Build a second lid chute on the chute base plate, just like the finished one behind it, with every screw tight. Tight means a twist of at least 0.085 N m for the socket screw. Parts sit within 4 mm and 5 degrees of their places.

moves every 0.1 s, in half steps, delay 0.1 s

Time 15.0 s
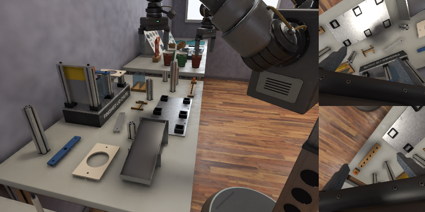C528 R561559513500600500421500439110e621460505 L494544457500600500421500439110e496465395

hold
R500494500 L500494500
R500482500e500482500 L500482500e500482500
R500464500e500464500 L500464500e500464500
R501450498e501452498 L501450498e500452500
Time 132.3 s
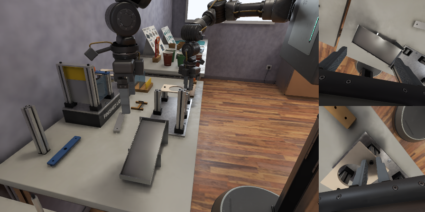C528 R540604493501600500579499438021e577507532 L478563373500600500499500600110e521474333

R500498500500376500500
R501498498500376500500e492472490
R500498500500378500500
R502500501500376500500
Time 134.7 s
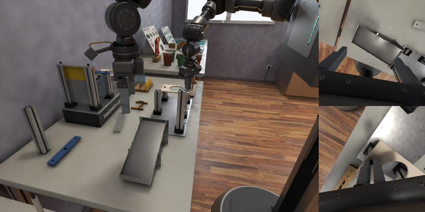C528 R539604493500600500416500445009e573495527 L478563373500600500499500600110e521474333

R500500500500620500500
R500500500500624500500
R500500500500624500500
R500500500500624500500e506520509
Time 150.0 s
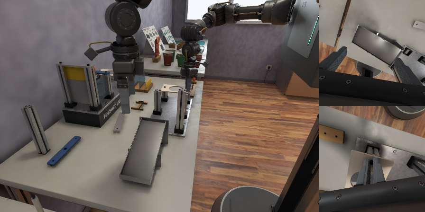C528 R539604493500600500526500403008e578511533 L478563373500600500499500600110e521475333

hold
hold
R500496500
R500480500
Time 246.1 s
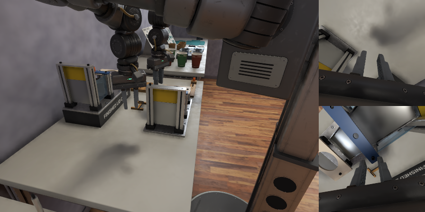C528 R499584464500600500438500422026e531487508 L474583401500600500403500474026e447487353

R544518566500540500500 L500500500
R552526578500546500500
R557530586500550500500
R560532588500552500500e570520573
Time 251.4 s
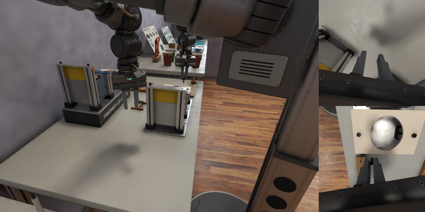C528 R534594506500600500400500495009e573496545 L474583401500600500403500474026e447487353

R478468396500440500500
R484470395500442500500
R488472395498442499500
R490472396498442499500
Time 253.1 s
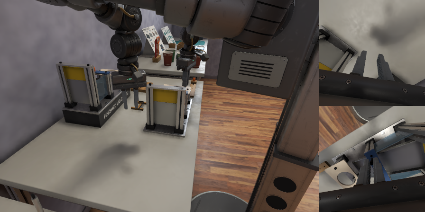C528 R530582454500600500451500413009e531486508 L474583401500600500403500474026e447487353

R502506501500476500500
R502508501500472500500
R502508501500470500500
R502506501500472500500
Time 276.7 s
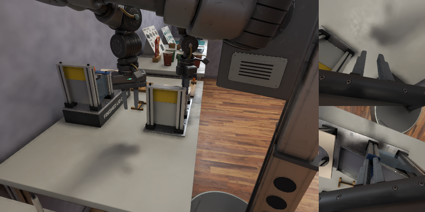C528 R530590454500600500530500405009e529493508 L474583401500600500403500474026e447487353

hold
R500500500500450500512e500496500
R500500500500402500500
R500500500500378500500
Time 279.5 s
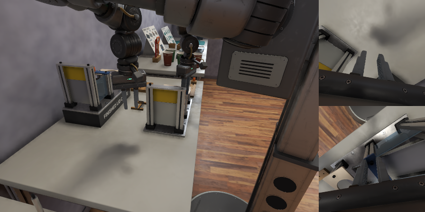C528 R530591454500600500453500412021e529493508 L474583401500600500403500474026e447487353

R502500501501470498500
R500500500
R500500500500508500500
R500500500500548500500
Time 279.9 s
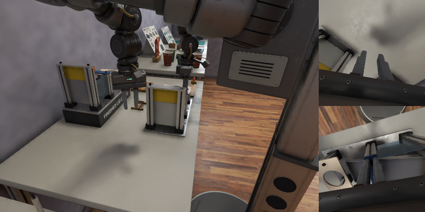C528 R530591454500600500474500403009e529493508 L474583401500600500403500474026e447487353

R500500500500590500500
R500500500500612500500
R500500500500614500500e499494497
R500500500500614500500
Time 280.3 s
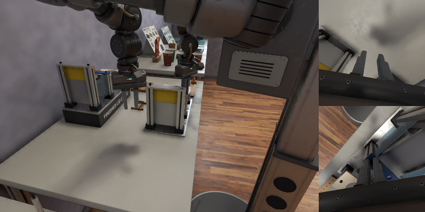C528 R530591454500600500422500437009e529494508 L474583401500600500403500474026e447487353

R500500500500616500500
R500500500500618500500
R500500500500616500500
R500500500500616500500e499494497
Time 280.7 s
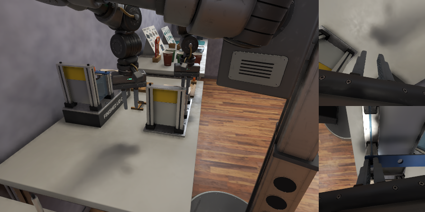C528 R530591454500600500401500515009e529494508 L474583401500600500403500474026e447487353

R500500500500618500500
R500500500500618500500
R500500500500616500500
R500500500500616500500
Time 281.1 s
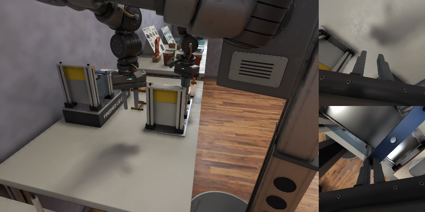C528 R530591454500600500445500583008e529493508 L474583401500600500403500474026e447487353

R500500500500616500500e499496497
R501500498500616500500
R501500498500616500500
R500500500500618500500
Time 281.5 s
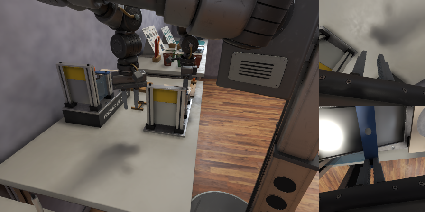C528 R530591454500600500524500597009e529493508 L474583401500600500403500474026e447487353

R500500500500618500500e499500497
R500500500500616500500
R501500498500616500500
R500500500500616500500e500500500
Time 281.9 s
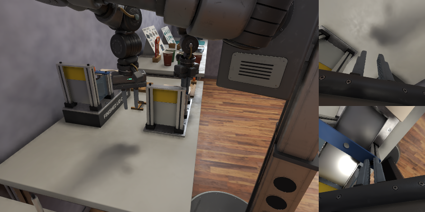C528 R530591454500600500588500547009e529493508 L474583401500600500403500474026e447487353

R500500500500616500500
R500500500500618500500e499498497
R500500500500612500500
R500500500500572500500
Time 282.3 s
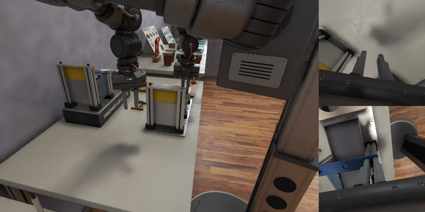C528 R530591454500600500595500467009e529493508 L474583401500600500403500474026e447487353

R500500500500528500500
hold
hold
R500500500500456500511e500498500
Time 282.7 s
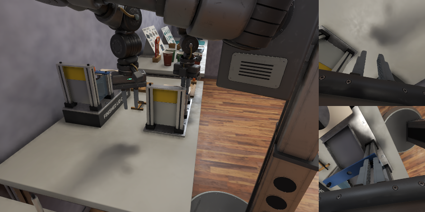C528 R530591454500600500585500448009e529493508 L474583401500600500403500474026e447487353

R500500500500410500500
R500500500500388500500e500498500
R500500500500386500500
R502502501500386500500
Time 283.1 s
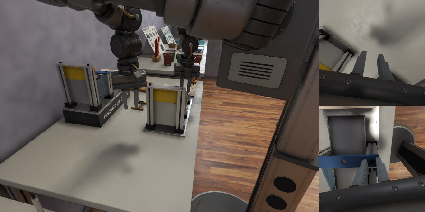C528 R530590454500600500600500506020e529493508 L474583401500600500403500474026e447487353

R502500501500386500500e500498500
R500500500500388500500
R500500500500388500500
R500500500500388500500
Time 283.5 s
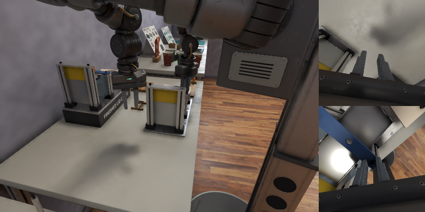C528 R530591454500600500564500576020e529493508 L474583401500600500403500474026e447487353

R500500500500388500500e499500497
R500500500500386500500
R500500500500386500500
R500500500500388500500e499498497
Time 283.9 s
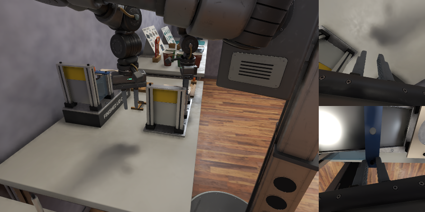C528 R530591454500600500488500599020e529493508 L474583401500600500403500474026e447487353

R500500500500396500480
R500500500500432500500
R500500500500472500500
hold
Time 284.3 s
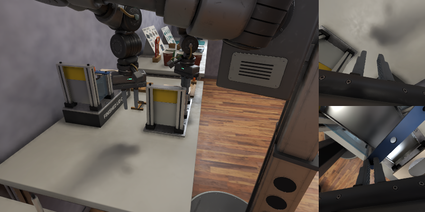C528 R530591454500600501434500576009e529493508 L474583401500600500403500474026e447487353

R502500501500508500500
R503500499500546500500
R501500498500586500500
R500500500499608502500e500494500
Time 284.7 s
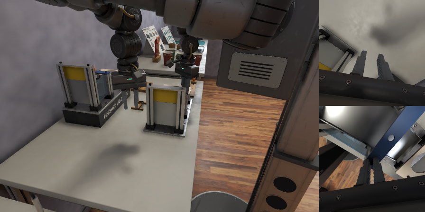C528 R530591454500600501451500587009e529493508 L474583401500600500403500474026e447487353

R500500500499614502500
R500500500500614500500
R500500500500616500500
R500500500500614500500
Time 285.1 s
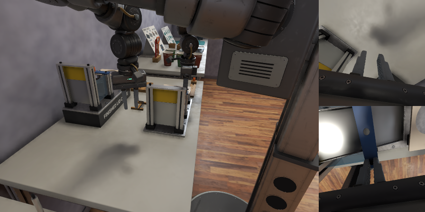C528 R530591454500600500529500596009e529493508 L474583401500600500403500474026e447487353

R500500500500612500500e500498500
R500500500500614500500
R500500500500616500500
R501500498500614500500
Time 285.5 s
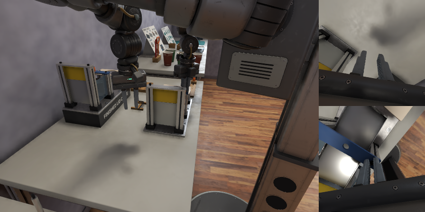C528 R530591454500600500589500545009e529493508 L474583401500600500403500474026e447487353

R500500500500612500500e499498497
R500500500500612500500
R500500500500606500500
R500500500500570500500
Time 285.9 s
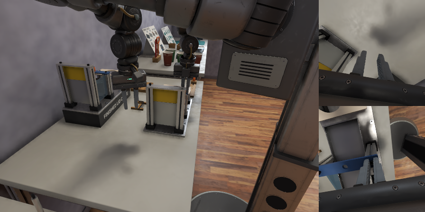C528 R530591454500600500594500467009e529493508 L474583401500600500403500474026e447487353

R500500500500530500500
hold
hold
R500500500500500500517
hold
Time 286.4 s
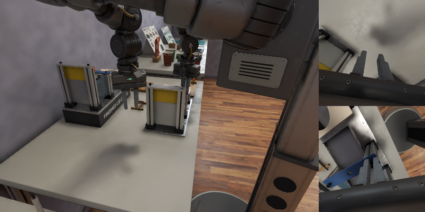C528 R530591454500600500585500447009e529494508 L474583401500600500403500474026e447487353

hold
hold
hold
hold
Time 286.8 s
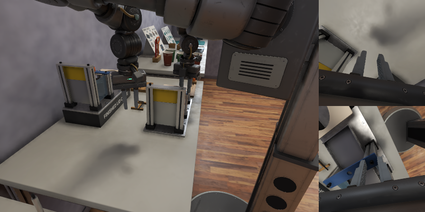C528 R530591454500600500585500447026e529494508 L474583401500600500403500474026e447487353

R500498500 L501498503
R500480500 L506488516
R501464503500498500500e508460503 L513476532
R503468514500492500500e514462511 L522462552499498502500
R506482528500484500500 L526450567
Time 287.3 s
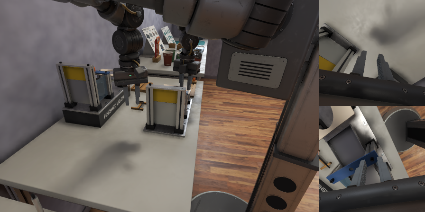C528 R530586455500600500586500448026e530490508 L475580405500600500403500474026e448485356

R508498548500472500500 L529446573e524452567
R509510567500462500500 L528450572e525456561
R512520586500452500500 L525466565e523472557
R514526597500444500500 L524480563500498500500e521486556
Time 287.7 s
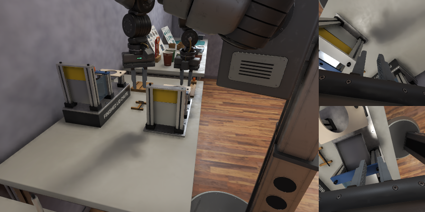C528 R531586465500600500595500468026e536488516 L481569419500600500404499474026e453476370

R516530605500438500500 L529492573e525496568
R520530607500434500500 L535500586e533502582
R523530609500434500500 L535510586e532510580
R526530609500434500500 L531520581e533518575
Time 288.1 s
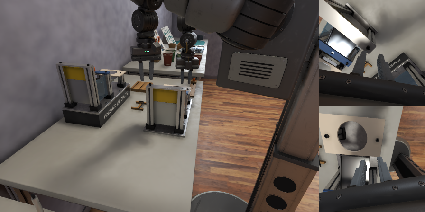C528 R535592487500600500599500512026e554493534 L487568435500600499404500473026e459475384

R527530607502434501500 L531538579503498499500e536532577
R526530604502434501500 L531552579
R529532604500434500500 L529556578
R531532605500436500500 L526552571500498500500
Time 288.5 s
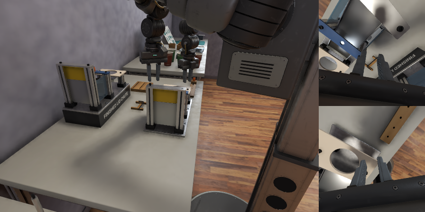C528 R540599509500600500583500555026e575498545 L494576452500600500404500472026e466481401

R533532604502436501500e587524524 L521540553
R536532601502436501500e583528519 L514526535
R538534600502434501500e574522514 L506512516
R538534597502436501500e563522509
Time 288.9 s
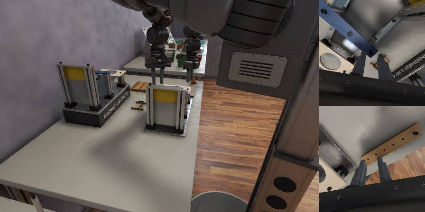C528 R548606531500600500550500586026e593503551 L498584462500600499404500471026e473489412

R538532597500438500500e556524505 Le498502499
R538530593500440500500
R535526579502448501500
R529524563502458501500e526518500
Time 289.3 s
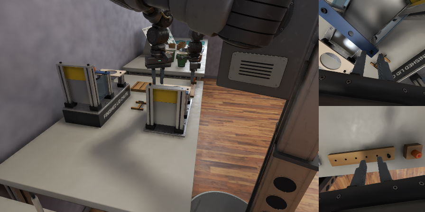C528 R556612551500600499509500600026e604507552 L498584462500600500404500471026e474489412

R520514543502470501500e519516500
R512508526500480500500
R504502512
R502502504
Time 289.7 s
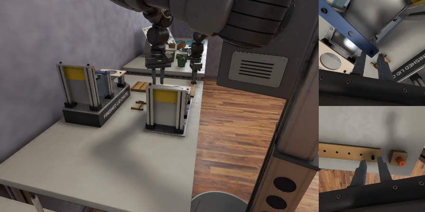C528 R559615559500600500490500599026e608509552 L498584462500600500404500471026e473489412

hold
R500500500
R498500499
R498512499502498501500 L500502500500492500500
R498524499 L500506500502484501500
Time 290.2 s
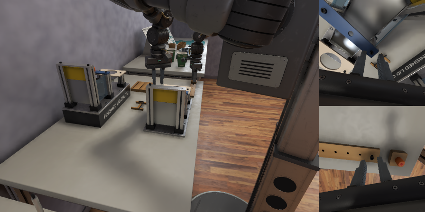C528 R559616559500600500490500599026e608510552 L498584462500600500404500471026e473489412

R500528500 L500510500502474501500
R499524502501500498474 L499512502500466500500
R500514500 L499514502500468500500e501512503
L500514500500476500500
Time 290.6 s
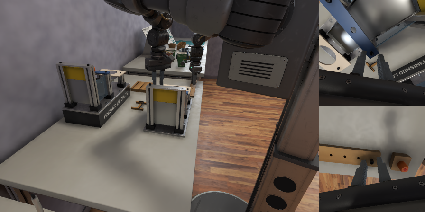C528 R559621559500600501489500599016e606512552 L498586462500600500412500452026e473492412

L500516500500486500500
L502518501
R500500500 L500512500
hold
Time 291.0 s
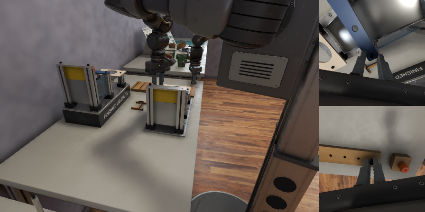C528 R559621559500600501489499599009e606513552 L498589463500600500417500445026e473495413

hold
L501500498500500500474
hold
hold
hold
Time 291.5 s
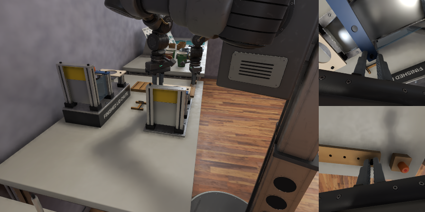C528 R559621559500600501489499599009e606513552 L498590462500600500417500445015e473495413

hold
hold
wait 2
L500500500500548500500
L500500500500598500500e510476506
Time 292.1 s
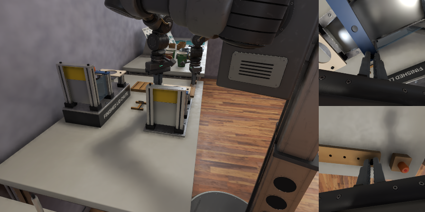C528 R559621559500600501489499599009e606513552 L498590462500600500415500447009e473495413

L500500500500622500500
L500500500500624500500e515466507
L500500500500624500500
L500500500500624500500
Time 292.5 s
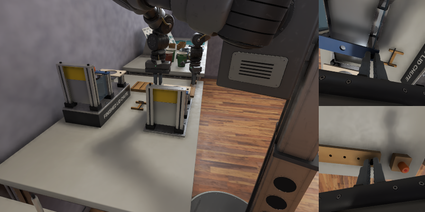C528 R559621559500600501489499599009e606513552 L498590462500600500405500530009e476489414

L500500500500624500500
L500500500500626500500e508484503
L500500500500624500500e500498500
L500498500500624500500e498500499
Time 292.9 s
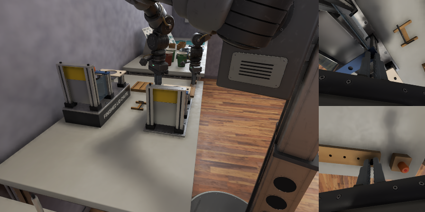C528 R559621559500600501489499599009e606513552 L498590463500600500463500593009e478485415

L498498499500624500500e498500499
L500498500502626501500e497504498
L500498500502622501500
L500498500500624500500e500500500
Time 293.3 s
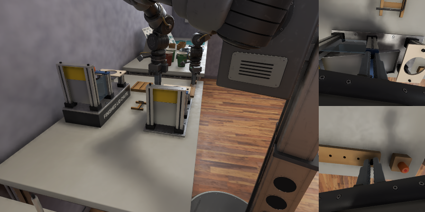C528 R559621559500600501489499599009e606513552 L498590463500600500549500587009e478485415

L500498500500624500500e500500500
L500500500500624500500e500500500
L498500499500624500500e500500500
L500498500500626500500e498500499
